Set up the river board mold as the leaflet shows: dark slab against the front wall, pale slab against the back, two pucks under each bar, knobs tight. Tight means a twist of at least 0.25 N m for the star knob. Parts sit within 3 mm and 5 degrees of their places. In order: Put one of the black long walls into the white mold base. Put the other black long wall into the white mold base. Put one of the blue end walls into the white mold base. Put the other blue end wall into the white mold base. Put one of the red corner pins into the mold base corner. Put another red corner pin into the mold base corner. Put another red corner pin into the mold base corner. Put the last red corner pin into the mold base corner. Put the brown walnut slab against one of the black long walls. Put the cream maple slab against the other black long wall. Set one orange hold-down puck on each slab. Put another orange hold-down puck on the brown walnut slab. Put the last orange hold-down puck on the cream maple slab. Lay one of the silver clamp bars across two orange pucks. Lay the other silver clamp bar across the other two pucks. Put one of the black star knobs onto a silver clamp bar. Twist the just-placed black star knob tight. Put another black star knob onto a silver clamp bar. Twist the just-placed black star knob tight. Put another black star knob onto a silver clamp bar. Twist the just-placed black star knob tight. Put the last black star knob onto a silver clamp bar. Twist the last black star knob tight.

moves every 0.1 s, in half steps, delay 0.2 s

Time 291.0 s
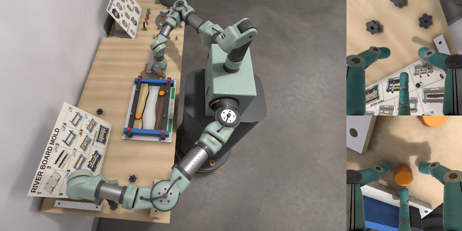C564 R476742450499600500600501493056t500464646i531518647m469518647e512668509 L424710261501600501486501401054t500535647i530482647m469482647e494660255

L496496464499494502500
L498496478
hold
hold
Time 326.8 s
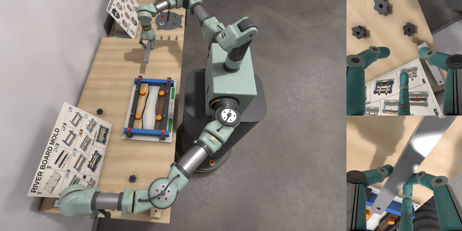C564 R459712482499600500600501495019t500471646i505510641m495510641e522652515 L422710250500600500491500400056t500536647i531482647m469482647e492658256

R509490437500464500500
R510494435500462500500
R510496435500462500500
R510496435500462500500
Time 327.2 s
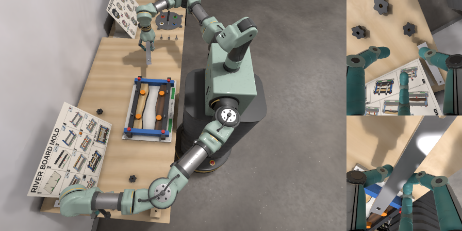C564 R459709473499600500599501513019t500471646i505510641m495510641e519650513 L421710250500600500491500400056t500536647i531482647m469482647e492658256

R510496438500462500500
R510496438500462500500e465486477
R508496438500462500500
R506496438499464502500
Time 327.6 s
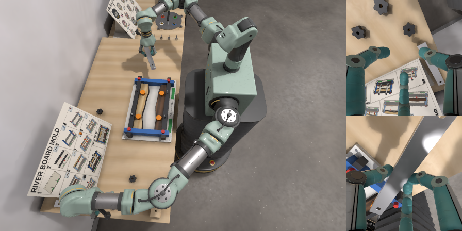C564 R461709462500600500594500534019t500471646i505510641m495510641e514649510 L421710250500600500491500400056t500536647i531482647m469482647e492658256

R506496438500464500500
R508496438499464502500
R506494438500462500500
R508494438497462501500
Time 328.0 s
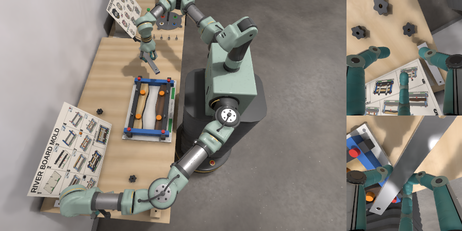C564 R461709452500600500585500553019t500471646i505510641m495510641e508647506 L422710250500600500491500400056t500536647i531482647m469482647e492658256

R506494438498462499500
R508494438497464501500
R508496438500462500500
R507498440499462502500
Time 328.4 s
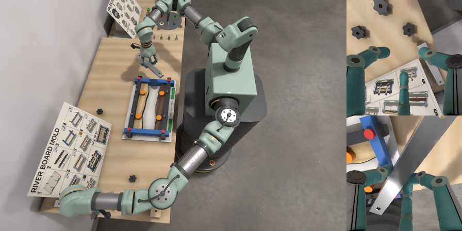C564 R462709441500600500571500570019t500471646i505510641m495510641e502645501 L421710250500600500491501400056t500536647i531482647m469482647e492658256

R507500440500462500500
R506500438500464500500
R509500437500464500500
R510500438499464502500
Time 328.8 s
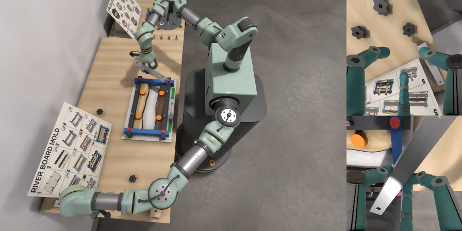C564 R463709431500600500554500584019t500471646i505510641m495511641e496644495 L421710250500600501491501400056t500536647i531482647m469482647e492658256

R510496438497462501500
R510494439497462501500
R507494440500464500500
R505496444500466500500
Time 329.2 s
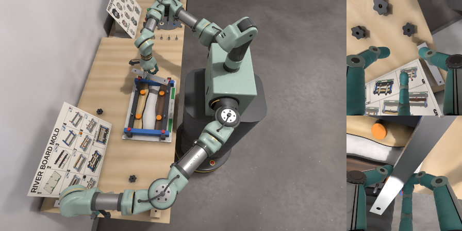C564 R464710420500600499535501594019t500471646i505511641m495511641e489644487 L421710250500600501491501400056t500536647i531482647m469482647e492658256

R505498448500468500500
R503500456498472499500
R505508469497478501500
R505516482499486502500
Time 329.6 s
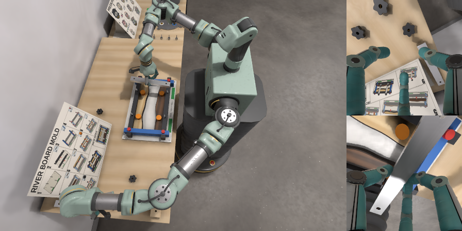C564 R464710410500600500516500599019t500471646i505511641m495511641e484642479 L421710250500600501491501400056t500536647i531482647m469482647e492658256

R505524491
R504526497
R501522498
R503514499
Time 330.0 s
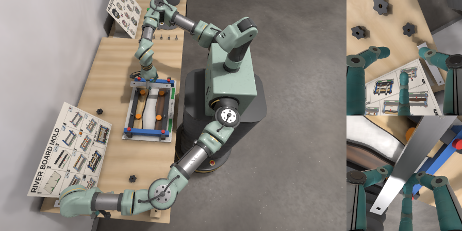C564 R464712407500600499508501600019t500471646i505511641m495511641e482644475 L421710250500600501491501400056t500536647i531482647m469482647e492658256

R502506501
hold
hold
hold
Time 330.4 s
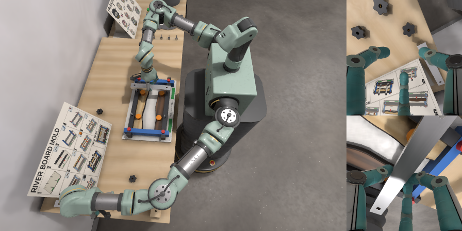C564 R464716406499600499508501600019t500471646i505511641m495511641e481646475 L421710250500600501491501400056t500536647i531482647m469482647e492658256

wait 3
R504496502
hold
hold
R504498502
R505502503498498499500
R505506503496498498500
R504506505
R503506504496500498500
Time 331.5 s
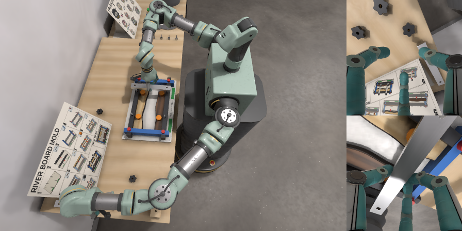C564 R464716407499600499508501600019t500471646i505511641m495511641e481646475 L421710250500600501491501400056t500536647i531482647m469482647e492658256

R503506504496500498500
R504506502
R504504502
R504502502497500501500
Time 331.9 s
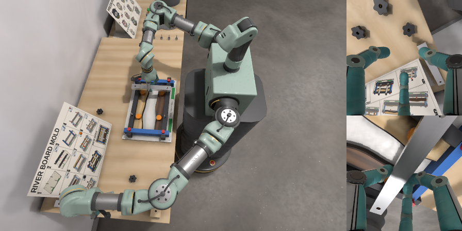C564 R465718407501600498507502600019t500471646i505511641m495511641e481648476 L421710250500600501491501400056t500536647i531482647m469482647e492658256

hold
hold
hold
hold
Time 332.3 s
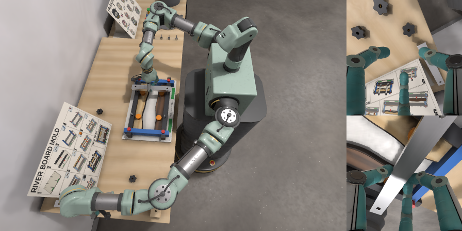C564 R465720407501600497507503600019t500471646i505511641m495511641e481650477 L421710250500600501491501400056t500536647i531482647m469482647e492658256

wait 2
R502494501
hold
R502496501
hold
R502500501
R503502499
R503504499
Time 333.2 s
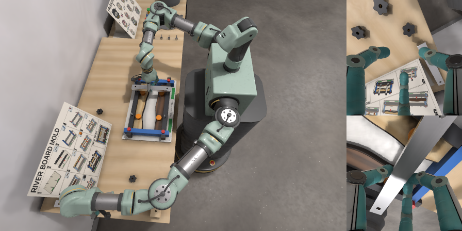C564 R465720407501600496507504600019t500471646i505511641m495511641e481650477 L421710250500600501491501400056t500536647i531482647m469482647e492658256

R504504500
R504504502
R504504502
hold
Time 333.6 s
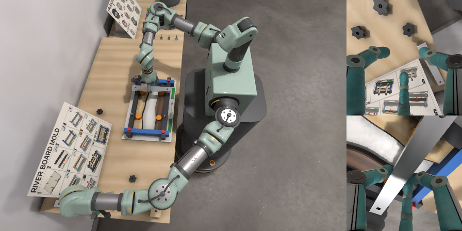C564 R465721406501600496507504600019t500471646i505511641m495511641e481650476 L421710250500600501491501400056t500536647i531482647m469482647e492658256

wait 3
R503496504
R501498503
R501500503
R501502503
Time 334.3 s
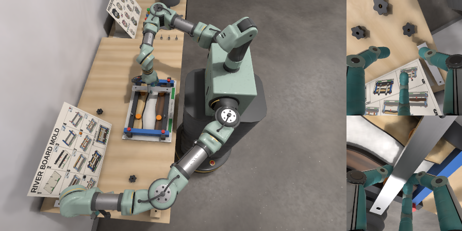C564 R465722406501600496507504600019t500471646i505511641m495511641e481651476 L421710250500600501491501400056t500536647i531482647m469482647e492658256

R504504502
R504506502
R504506502
R502506501
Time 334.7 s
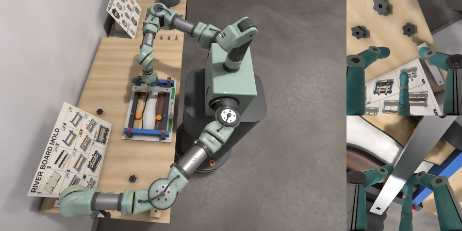C564 R465723407501600496507504600019t500471646i505511641m495511641e481652476 L421710250500600501491501400056t500536647i531482647m469482647e492658256

R502506501
R502506501
R503506504
R503506504
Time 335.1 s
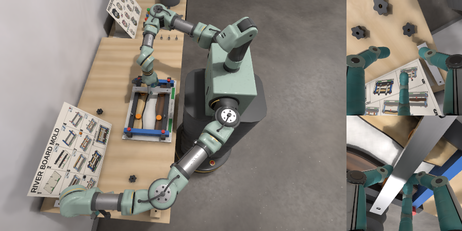C564 R465725407501600496507504600019t500471646i505511641m495511641e481653476 L421710250500600501491501400056t500536647i531482647m469482647e492658256

R503506504
R504506502
R504506502
R504504502
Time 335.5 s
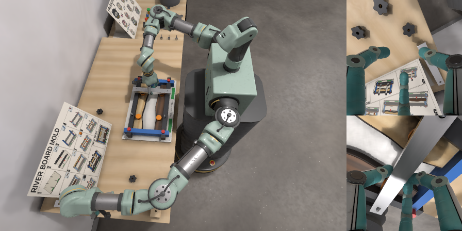C564 R465726407501600496507504600019t500471646i505511641m495511641e481654476 L421710250500600501491501400056t500536647i531482647m469482647e492658256

R502502501
R502500501
hold
R504498502
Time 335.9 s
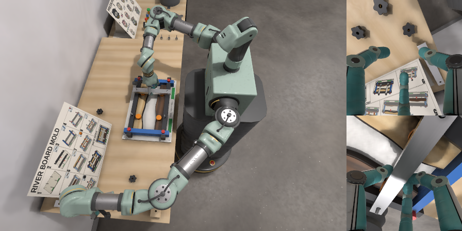C564 R465728407501600496507504600019t500471646i505511641m495511641e481655476 L421710250500600501491501400056t500536647i531482647m469482647e492658256

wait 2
R503498504t500530485i481484482m519485483
Rt500515494i497495496m502495496
Rt500496500i519507504m481507504
Rt500489500i527512505m473512505
Rt500488501i530512505m471512505
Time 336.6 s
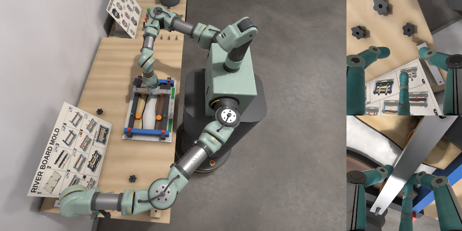C564 R465728407501600496507504600020t500471646i505511641m495511641e481655476 L421710250500600501491501400056t500536647i531482647m469482647e492658256

Ri518505502m482505502
R502498501t500498501i507500501m493500501
Ri501498500m499498500
Rt500501500
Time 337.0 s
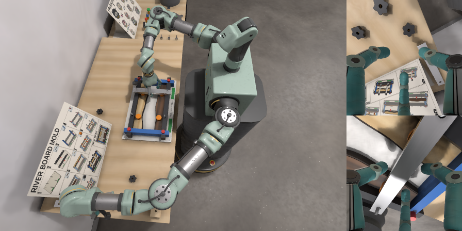C564 R465728407501600496507504600065t500459647i534522647m466522646e481655476 L422710250500600501491501400056t500536647i531482647m469482647e492658256

Ri499499500m501499500
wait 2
R504492502
R504486502
R504472502
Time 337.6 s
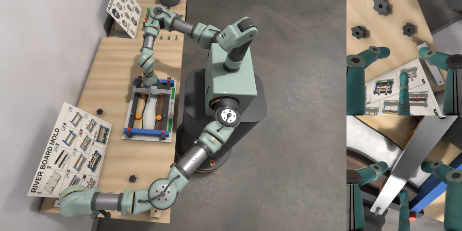C564 R465728407501600496507504600064t500460647i535520647m465520646e481655476 L422710250500600501491501400056t500536647i531482647m469482647e492658256

R503462499
R503446499
R500434500
R502426508
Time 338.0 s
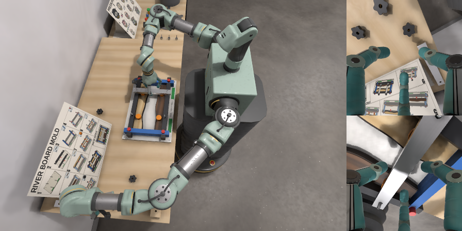C564 R465724407501600496507504600064t500460647i535520647m465520646e481653476 L421710250500600501491501400056t500536647i531482647m469482647e492658256

R503424520500502500500
R514436542500504500500
R526452561500508500500
R537472583502512501500
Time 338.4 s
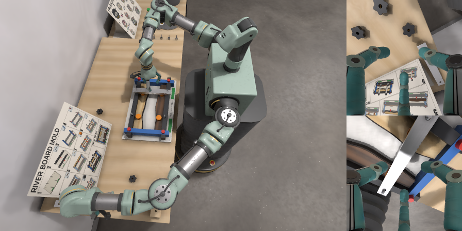C564 R465712408501600496507504600064t500460647i535520647m465520646e482646477 L421710250500600501491501400056t500536647i531482647m469482647e492658256

R544484596502514501500
R545490603503514499500
R545490608503514499500
R543490607503512499500
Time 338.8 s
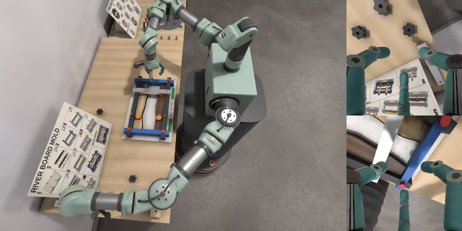C564 R469708419500600496513504599064t500460647i535520647m465520646e491642488 L422710250500600501491501400056t500536647i531482647m469482647e492658256

R543492607503512499500
R542494604503512499500
R542494604503514499500
R540494603502514501500
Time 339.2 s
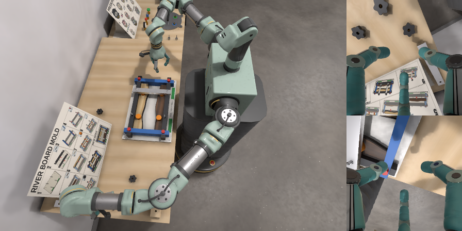C564 R477707439500600498521502598064t500460647i535520647m465520646e505643502 L422710250500600501491501400056t500536647i531482647m469482647e492658256

R540494603502514501500
R538494595502512501500
R534494586503510499500
R529492570503508499500
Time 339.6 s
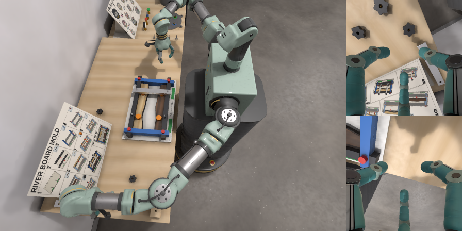C564 R483706454500600498528502596064t500460647i535520647m465520646e522646514 L422710250500600501491501400056t500536647i531482647m469482647e492658256

R524492558503506499500
R518492543
R513496534500504500500
R508496520
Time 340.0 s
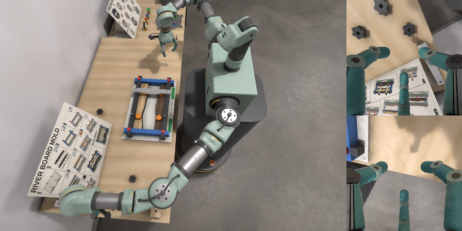C564 R488705467499600499533501594064t500460647i535520647m465520646e535649519 L422710250500600500491501400056t500536647i531482647m469482647e492658256

hold
hold
hold
hold
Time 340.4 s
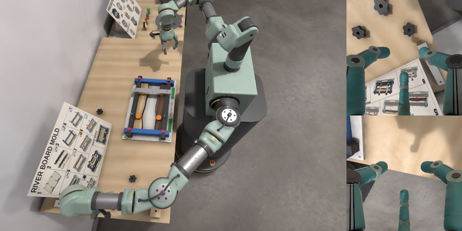C564 R489705471500600499534501594064t500460647i535520647m465520646e540650521 L422710250500600500491500400056t500536647i531482647m469482647e492658256

hold
hold
R503498499
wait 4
L504498500
L505498498 B500501498
L508498498500498500500 B499502497
L509498496 B498503495
L513498493500496500500 B498503495
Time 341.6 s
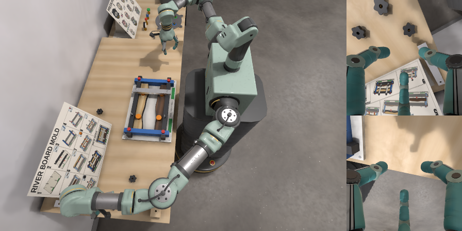C564 R489705471500600499534501594064t500460647i535520647m465520646e540650520 L422710250500600500491500400056t500536647i531482647m469482647e492658256

L515496492 B498503493
L515496492500496500500 B498504492
L515496492500496500500 B497505490
L517498489500494500500 B497506490
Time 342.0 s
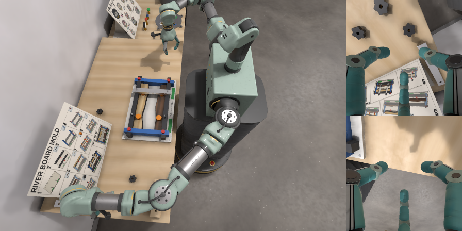C564 R491705470500600499536501593064t500460647i535520647m465520646e543650520 L422710250500600500491500400056t500536647i531482647m469482647e492658255

L520498488500494500500 B496507488
L524498485500494500500 B496507487
L524498485500494500500 B496508486
L526496485500492500500 B496508485
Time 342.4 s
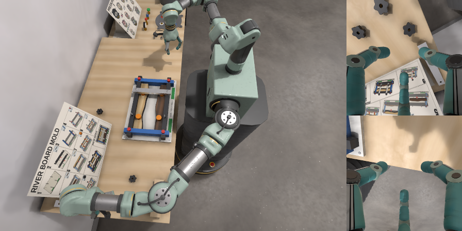C564 R495705470500600499538501592064t500460647i535520647m465520646e548650518 L421710250500600500491500400056t500536647i531482647m469482647e492659253

L526496485500492500500 B495509484
L528498481500492500500 B495509483
L531496480500492500500 B495510482
L532498478500490500500 B494511481
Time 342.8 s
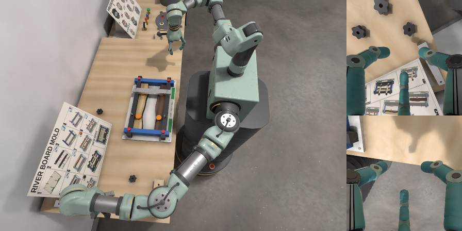C564 R500705470500600499542501591064t500460647i535520647m465520646e555650515 L421710250500600500491500400056t500536647i531482647m469482647e492659249

L534498479500490500500 B494511480
L535498478500490500500 B494511479
L537496477500490500500 B494512478
L536496479500490500500 B493513477
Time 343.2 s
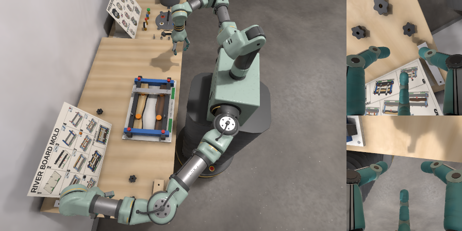C564 R506705469500600499546501589064t500460647i535520647m465520646e564650511 L421710250500600500491500400056t500536647i531482647m469482647e492659245

L538498475500488500500 B493513477
L539498473500488500500 B493513476
L541498474500488500500 B493513476
L541496474500488500500 B493514475
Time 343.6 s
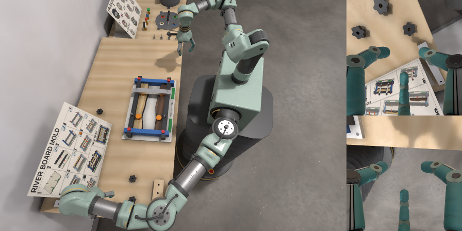C564 R515705467499600499553501585064t500460647i535520647m465520646e575650506 L421710250500600500490500400056t500536647i531482647m469482647e491660240

L541498474500488500500 B492514475
L542498472500488500500 B492514474
L545498472501488498500 B492514473
L545496472500488500500 B492515473
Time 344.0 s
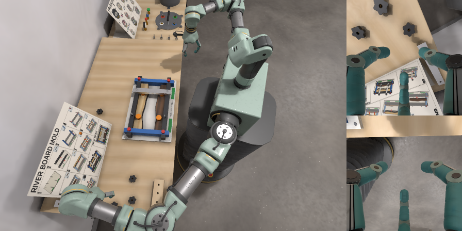C564 R524705465499600499558501581064t500460647i535520647m465520646e586650500 L421710250500600500491500400056t500536647i531482647m469482647e490660235

L544496473500486500500 B492515473
L543498471500486500500 B492515473
L545498472500486500500 B492515473
L545498472501488498500 B492515473
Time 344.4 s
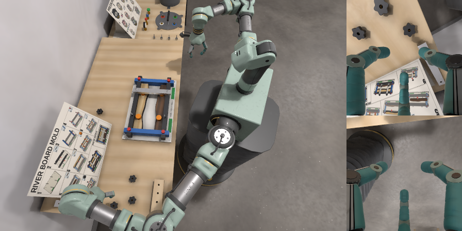C564 R533705462499600499563501577064t500460647i535520647m465520646e598650492 L422710250500600500490500400056t500536647i531482647m469482647e489660230

L545496470500488500500 B492515473
L545496472500486500500 B492515473
L545496472500486500500 B492515473
L545498472500486500500 B493515473
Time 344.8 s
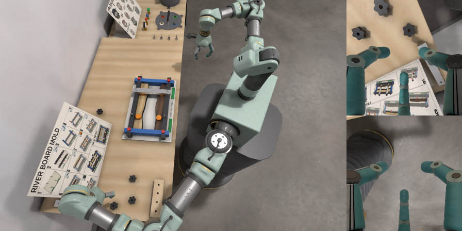C564 R542705458499600499569501572064t500460647i535520647m465520646e609650483 L422710250500600500491500400056t500536647i531482647m469482647e487660224

L543498471500488500500 B493515473
L542498472500488500500 B492514474
L542498472501488498500 B492514474
L544496473501488498500 B493514475
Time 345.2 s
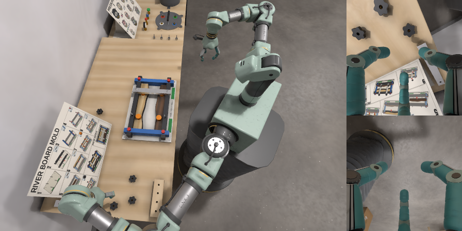C564 R552705453499600499575501566064t500460647i535520647m465520646e620650473 L422710250500600500491500400056t500536647i531482647m469482647e485660219

L542496472500488500500 B493514475
L538498475500488500500 B493513476
L538498475500488500500e535504478 B493513476
Re496494500 L540496476500488500500 B493513477
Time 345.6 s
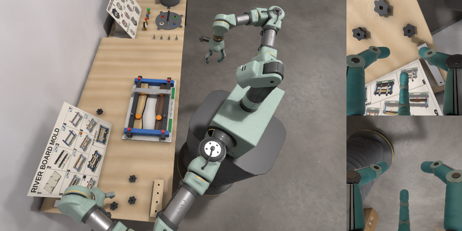C564 R560705448499600499580501561064t500460647i535520647m465520646e629650463 L422710250501600500491500400056t500536647i531482647m469482647e483660215

L538496475500488500500e532506478 B493512477
L535496476500490500500 B493512478
L535498476500490500500 B494512479
L534498479500490500500 B494511480
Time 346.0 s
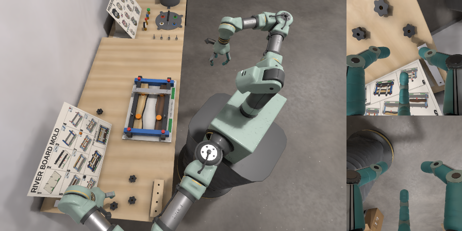C564 R567705443499600500583501555064t500460647i535520647m465520646e637650454 L422710250500600500491500400056t500536647i531482647m469482647e481659211

L532496478500490500500 B495510481
L530496482500490500500 B495510482
L530496482500492500500 B495510483
L527498483500492500500 B495509484
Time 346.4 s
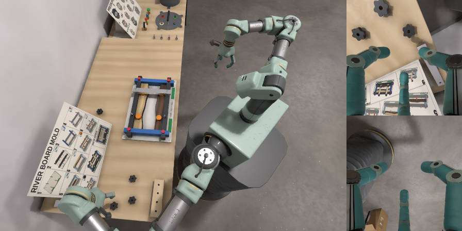C564 R573705439499600500586501550064t500460647i535520647m465520646e643650445 L422710249500600500491500400056t500536647i531482647m469482647e479660208

L525498482500494500500 B495508485
L525496484500494500500 B496507486
L524496485500494500500 B496507487
L520496488500494500500 B497506488
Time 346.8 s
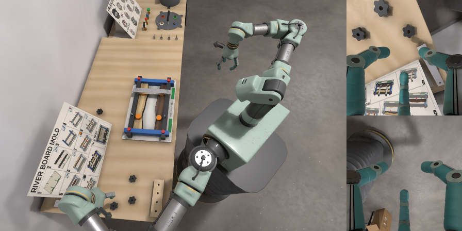C564 R577705434499600500589501546064t500460647i535520647m465520646e648650438 L422710249500600500491500400056t500536647i531482647m469482647e477660206

L517498489500494500500 B497506490
L517498489 B497505491
L516498491500496500500 B497505492
L514498491 B498504493
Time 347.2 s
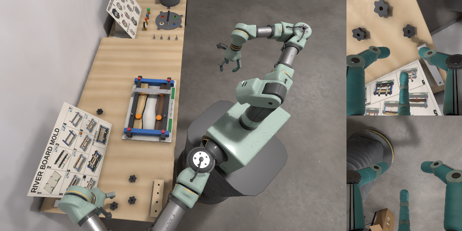C564 R580705432499600500590501543064t500460647i535520647m465520646e651650432 L423710249500600500491500400056t500536647i531482647m469482647e476660204

L513496493500496500500 B499503495
L509496496 B499502496
B499501497
L505496498
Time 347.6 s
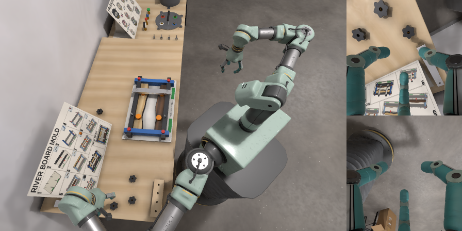C564 R582705429499600500591501542064t500460647i535520647m465520646e653650429 L423710249500600500491500400056t500536647i531482647m469482647e475660203

hold
hold
hold
hold
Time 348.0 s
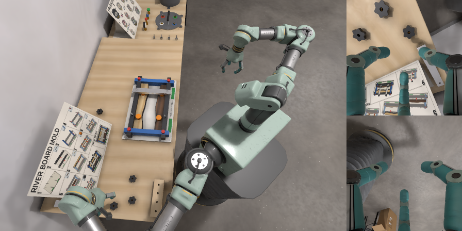C564 R583705429499600500591501541064t500460647i535520647m465520646e654650428 L423710249500600500492500400056t500536647i531482647m469482647e475660203

L501498498500502500500
L499500497500506500500
L494502494500512500500
L489504494500518500500t500501500m499500500
L485506490500524500500
